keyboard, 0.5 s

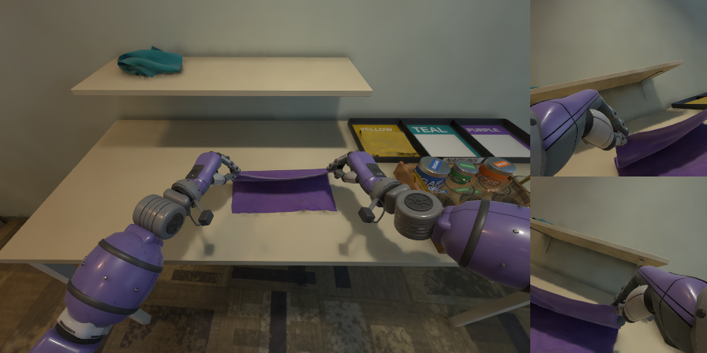R 181 407 414, -38 74 56, -3 -62 79, 0, tips 14 53 121, 22 56 127, 5 35 118, -10 43 56. L -83 407 414, 49 68 55, -5 65 -76, 0, tips 15 -40 125, 24 -49 125, 7 -48 126, -10 -43 56. Base. Head 0 46. Camera 1294, 0 72 70, 100 0 0

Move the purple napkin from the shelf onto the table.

R> d2 f34 s32 L> d2 f34 s33
